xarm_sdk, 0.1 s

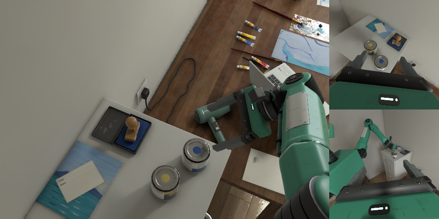R 458 -96 477, -26 93 -26, 96 28 3, 110. L 407 560 202, 23 76 -62, 96 -29 0, 96. Camera 59 837 981, 48 -20 -86, -34 -94 2
right.set_servo_cartesian([458.1, -96.1, 477.3, 173.7, -74.8, 112.4])
right.set_gripper_position(850)
left.set_servo_cartesian([407.0, 559.9, 202.0, -179.7, -52.0, 72.9])
left.set_gripper_position(746)

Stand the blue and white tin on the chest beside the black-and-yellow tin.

finish()
